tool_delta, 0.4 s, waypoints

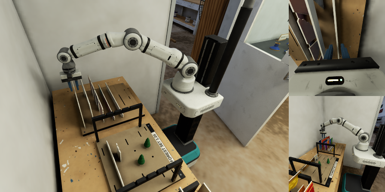R -407 618 801, 0 100 0, -89 0 -45, 26. Base. Camera 816, 4 63 77, 100 -6 0

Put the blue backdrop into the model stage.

R500502544500500500500 B500500500
